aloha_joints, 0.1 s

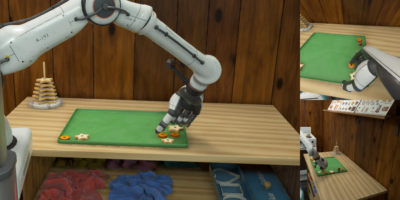R joints 74 55 69 15 79 -80, 371 -535 57, -4 55 -84, 90 -34 -26, 50, tips 23 18 176, 21 117 178, 9 62 105, -14 57 94, -30 55 85. Torso joints 538. Base. Camera -947 -254 573, 94 -17 -29, -17 -99 3
[1.283, 0.959, 1.209, 0.266, 1.371, -1.404, 0.37, 0.023, 0.018, 0.176, 0.021, 0.117, 0.178, 0.009, 0.062, 0.105, -0.014, 0.057, 0.094, -0.030, 0.055, 0.085, 0.538, 0.000, 0.000, 0.000]

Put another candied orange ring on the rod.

[1.283, 0.970, 1.215, 0.277, 1.353, -1.410, 0.38, 0.023, 0.016, 0.177, 0.021, 0.117, 0.178, 0.009, 0.062, 0.106, -0.014, 0.057, 0.094, -0.030, 0.055, 0.084, 0.538, 0.000, 0.000, 0.000]
